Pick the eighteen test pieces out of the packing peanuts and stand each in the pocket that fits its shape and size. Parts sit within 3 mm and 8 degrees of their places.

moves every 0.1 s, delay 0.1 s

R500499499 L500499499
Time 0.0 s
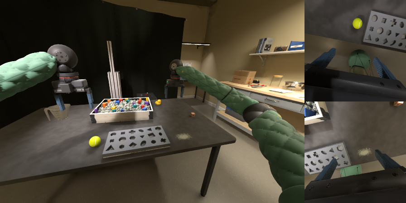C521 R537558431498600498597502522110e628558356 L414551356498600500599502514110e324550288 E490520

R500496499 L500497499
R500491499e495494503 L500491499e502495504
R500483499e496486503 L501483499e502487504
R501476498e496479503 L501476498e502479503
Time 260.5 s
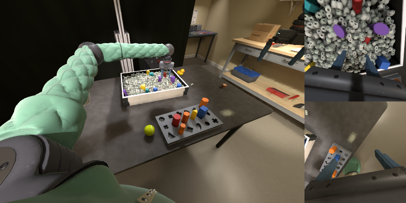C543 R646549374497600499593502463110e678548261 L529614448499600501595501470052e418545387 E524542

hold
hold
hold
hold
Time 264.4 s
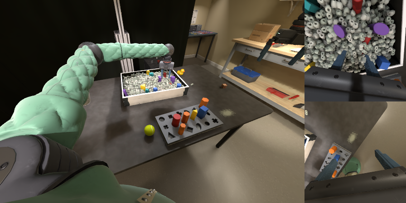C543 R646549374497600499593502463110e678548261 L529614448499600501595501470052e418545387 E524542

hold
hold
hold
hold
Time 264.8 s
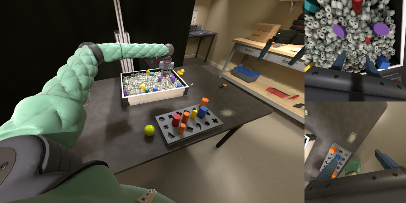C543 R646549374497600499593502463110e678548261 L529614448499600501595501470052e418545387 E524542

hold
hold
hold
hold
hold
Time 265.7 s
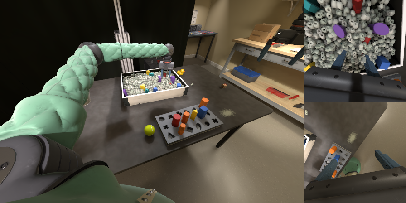C543 R646549374497600499593502463110e678548261 L529614448499600501595501470052e418545387 E524542

hold
hold
hold
hold
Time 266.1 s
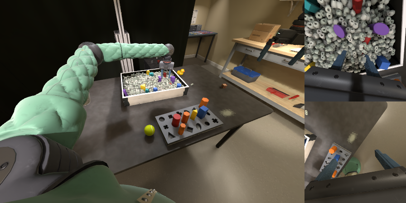C543 R646549374497600499593502463110e678548261 L529614448499600501595501470052e418545387 E524542

hold
hold
hold
hold
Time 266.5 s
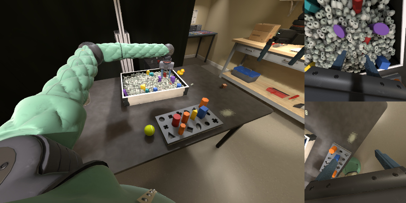C543 R646549374497600499593502463110e678548261 L529614448499600501595501470052e418545387 E524542

hold
hold
hold
hold
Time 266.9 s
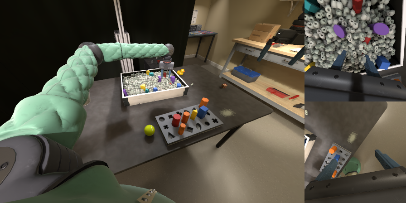C543 R646549374497600499593502463110e678548261 L529614448499600501595501470052e418545387 E524542

hold
hold
hold
hold
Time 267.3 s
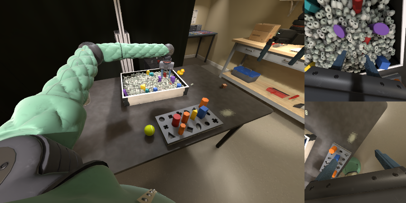C543 R646549374497600499593502463110e678548261 L529614448499600501595501470052e418545387 E524542

hold
hold
hold
hold
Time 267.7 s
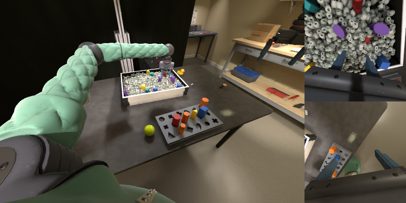C543 R646549374497600499593502463110e678548261 L529614448499600501595501470052e418545387 E524542

hold
hold
hold
hold
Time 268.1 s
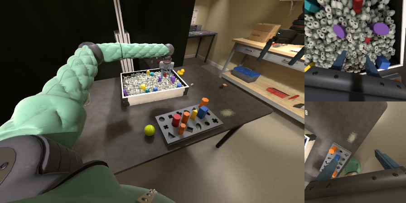C543 R646549374497600499593502463110e678548261 L529614448499600501595501470052e418545387 E524542

hold
L499499499500500500460
L499499499500500500460
L499499499500500500460
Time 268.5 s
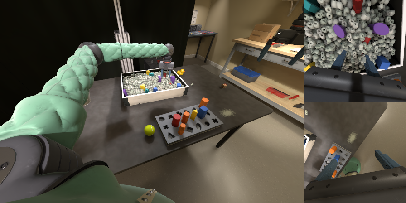C543 R646549374497600499593502463110e678548261 L529614448499600501595501470052e418545387 E524542

L499498500500500500460
hold
hold
hold
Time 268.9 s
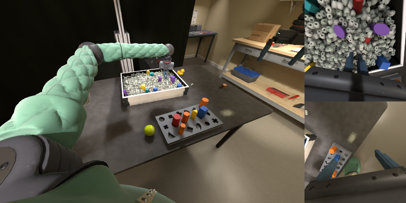C543 R646549374497600499593502463110e678548261 L529614448499600501595502470004e418545387 E524542

hold
hold
hold
hold
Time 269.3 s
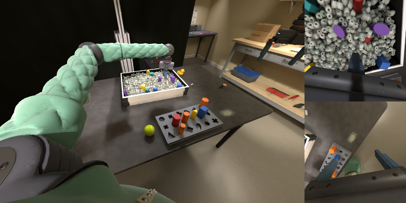C543 R646549374497600499593502463110e678548261 L529614448499600501595502470000e418545387 E524542

hold
hold
hold
hold
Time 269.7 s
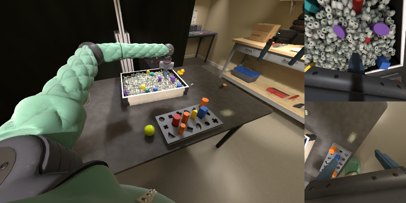C543 R646549374497600499593502463110e678548261 L529614448499600501595502470000e418545387 E524542

hold
hold
hold
hold
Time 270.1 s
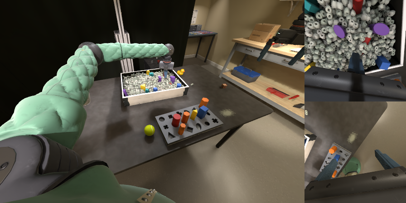C543 R646549374497600499593502463110e678548261 L529614448499600501595502470000e418545387 E524542

hold
hold
hold
hold
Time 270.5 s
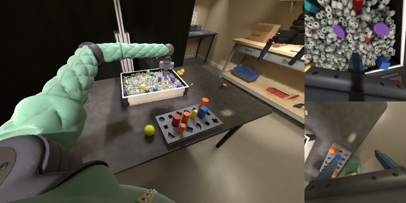C543 R646549374497600499593502463110e678548261 L529614448499600501595502470000e418545387 E524542

hold
hold
hold
hold
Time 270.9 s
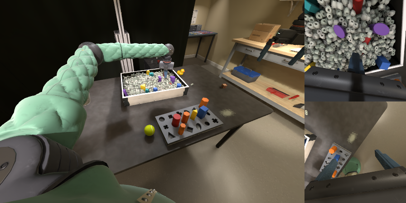C543 R646549374497600499593502463110e678548261 L529614448499600501595502470000e418545387 E524542

L500499500500500500540
L500499504500500500540
L500499511500501500540
L501499524500504500526
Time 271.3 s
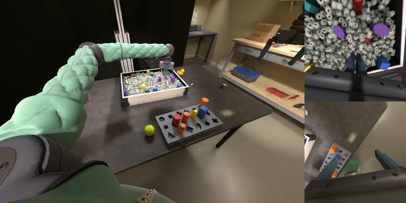C543 R646549374497600499593502463110e678548261 L529614449498600500595502470017e418545388 E524542

L502499536500507500500e534506506
L503499544500510500500
L504498545501512500500
L503498544501511500500
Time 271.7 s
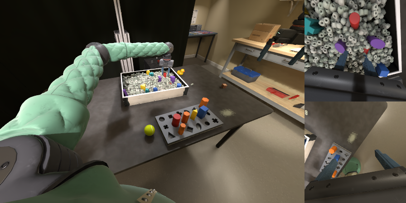C543 R646549375497600499593502463110e678548261 L530614462498600500592501462043e427546389 E524542

L501497540501508500500
L500498529
L500498518e532506500
L500498508
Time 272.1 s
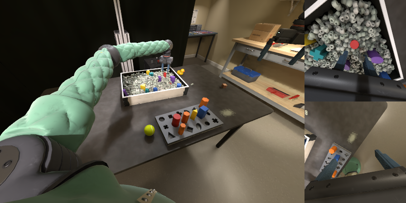C543 R646549374497600499593502463110e678548260 L531614479498600500587501451043e441549390 E524542

hold
hold
hold
hold
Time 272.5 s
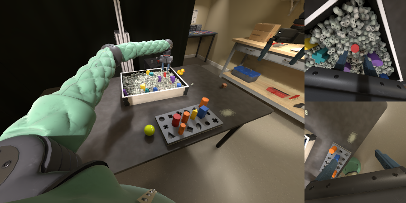C543 R646548374497600499593502463110e678548261 L532614481498600501587502451043e443548390 E524542

hold
hold
L499499500
hold
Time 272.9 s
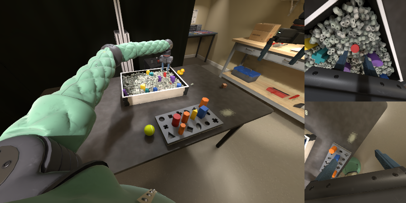C543 R646549374497600499593502463110e678548261 L532614481498600501587502451043e443548390 E524542

hold
hold
hold
hold
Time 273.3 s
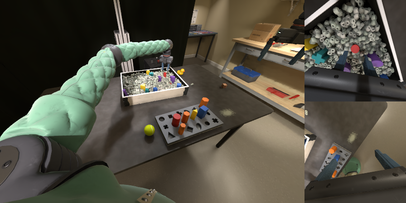C543 R646549374497600499593502463110e678548261 L532614481498600501587502451043e443548390 E524542

hold
hold
hold
hold
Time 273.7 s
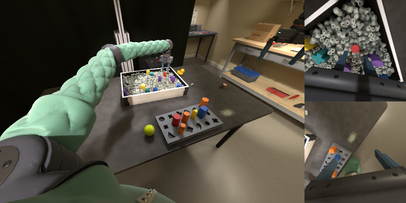C543 R646549374497600499593502463110e678548261 L532614481498600501587502451043e443548390 E524542

hold
hold
hold
hold
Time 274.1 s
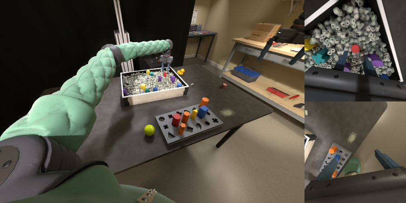C543 R646549374497600499593502463110e678548261 L532614481498600501587502451043e443548390 E524542

hold
hold
hold
hold
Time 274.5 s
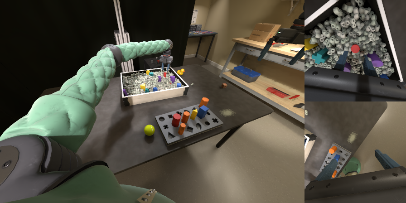C543 R646549374497600499593502463110e678548261 L532614481498600501587502451043e443548390 E524542

hold
hold
hold
hold
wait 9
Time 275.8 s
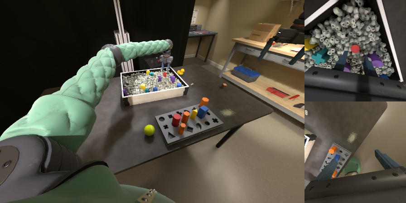C543 R646549374497600499593502463110e678548261 L532614481498600501587502451043e443548390 E524542

hold
hold
hold
hold
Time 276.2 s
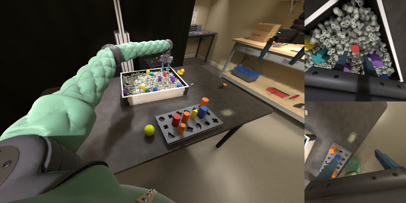C543 R646549374497600499593502463110e678548261 L532614481498600501587502451043e443548390 E524542

hold
hold
hold
hold
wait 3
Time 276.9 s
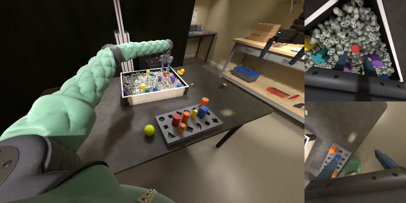C543 R646549374497600499593502463110e678548261 L532614481498600501587502451043e443548390 E524542

hold
hold
hold
hold
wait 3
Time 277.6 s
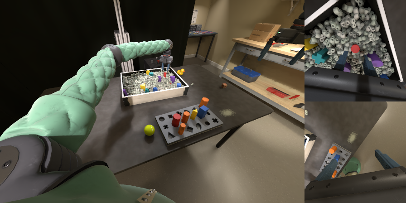C543 R646549374497600499593502463110e678548261 L532614481498600501587502451043e443548390 E524542

hold
hold
hold
hold
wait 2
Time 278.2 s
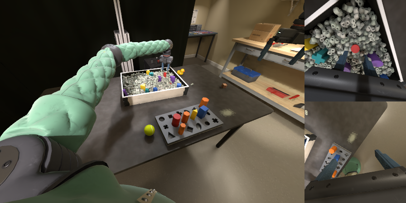C543 R646549374497600499593502463110e678548261 L532614481498600501587502451043e443548390 E524542

hold
hold
hold
hold
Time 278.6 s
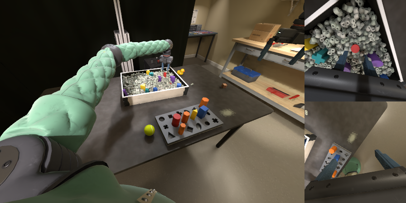C543 R646549374497600499593502463110e678548261 L532614481498600501587502451043e443548390 E524542

hold
hold
L499500500499500500500
L499501502498500500500
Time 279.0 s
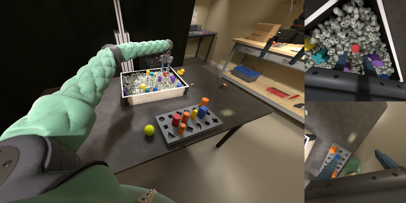C543 R646549374497600499593502463110e678548261 L532614481498600501587502451043e443548390 E524542

L500503503495500500500
L500504503493500501500
L500504503492500501500
L500503502492500501500
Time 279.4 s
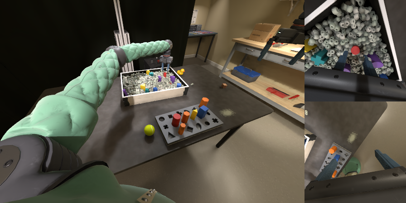C543 R646549374497600499593502463110e678548261 L532616483498600494587499451043e450550390 E524542

L499503501491500501500
L499504498491501501500
L498509496493501501500
L497514494495500501500
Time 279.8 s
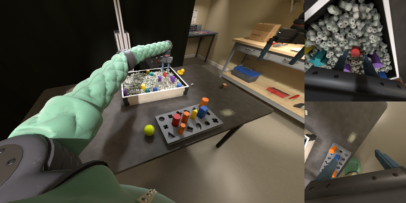C543 R646549374497600499593502463110e678548260 L532617484496598481587494451043e463554389 E524542

L497514494
L497509495
hold
hold
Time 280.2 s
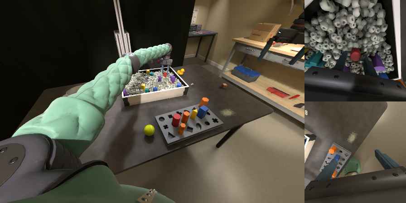C543 R646549374497600499593502463110e678548260 L532623483496597477587492451043e466558388 E524542

hold
L498499497500500500474
hold
L498499497
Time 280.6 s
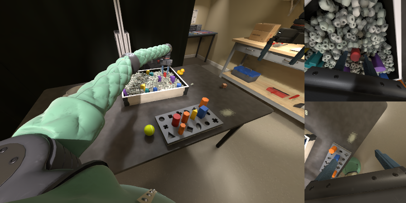C543 R646549374497600499593502463110e678548260 L532623483495597477587492451043e466558389 E524542

hold
hold
hold
hold
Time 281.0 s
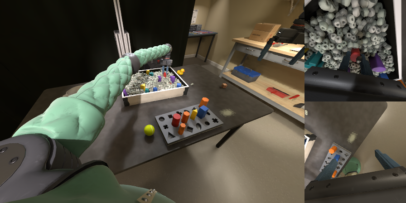C543 R646549374497600499593502463110e678548260 L532623483495597477587492451028e467558388 E524542

hold
hold
hold
hold
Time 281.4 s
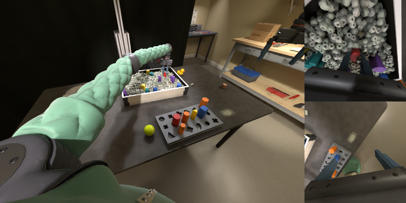C543 R646549374497600499593502463110e678548260 L532623483495597477587492451028e467558388 E524542

hold
hold
hold
hold
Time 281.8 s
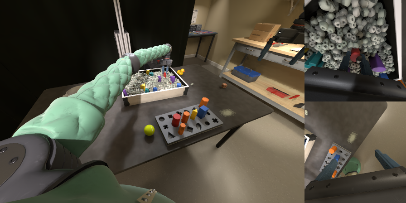C543 R646549374497600499593502463110e678548260 L532623483495597477587492451028e467558388 E524542

hold
hold
hold
hold
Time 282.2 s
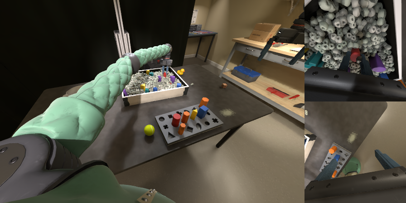C543 R646549374497600499593502463110e678548260 L532623483495597477587492451028e467558388 E524542

hold
hold
hold
hold
